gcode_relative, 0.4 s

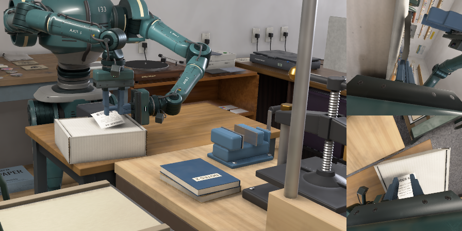R 595 -63 136, 3 0 -100, -4 -100 0, 31. L 485 -31 106, -6 -100 -4, 0 -4 100, 0. Base. Camera 2058 -593 561, -86 43 -27, 44 90 4

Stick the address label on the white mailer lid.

T1 G91 G1 X-15.9 Y2.7 Z-9.0 A0.1 B1.3 C0.0 S30.6
T2 G91 G1 X-1.1 Y0.1 Z-3.2
